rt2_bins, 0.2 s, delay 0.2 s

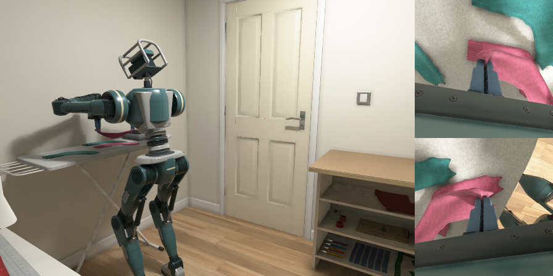R 344 -99 998, 1 0 -100, -79 -62 -1, 2. L 442 105 999, -1 0 -100, 6 -100 0, 3. Base. Camera -1372 1056 1286, 65 -74 -18, -75 -66 0

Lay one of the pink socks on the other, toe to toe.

0 128 126 122 128 128 130 244 128 127 122 128 128 130 254 128 128 128
